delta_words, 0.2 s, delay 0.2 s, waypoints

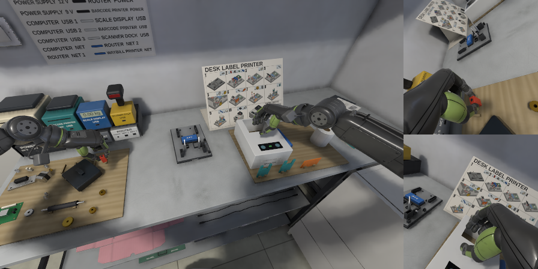R 216 408 470, -31 94 16, -32 -26 91, 30, tips 15 24 124, 21 69 126, 4 69 125, -12 70 122, -28 72 109. L -363 472 379, 0 100 10, -81 6 -58, 2, tips 16 -35 123, 17 -60 125, 6 -45 63, -10 -42 56, -22 -42 51. Base. Head 0 44. Camera 1379, 0 69 72, 100 0 0

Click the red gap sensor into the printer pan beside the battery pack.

R right 0 close 1t500500500i500500500r500500500l500500500 L right 95 up 4 away 35 tipaway 2 cw 6 close 2t504475489i503526488m500500500r500501501l500500500 B500500500 E501500
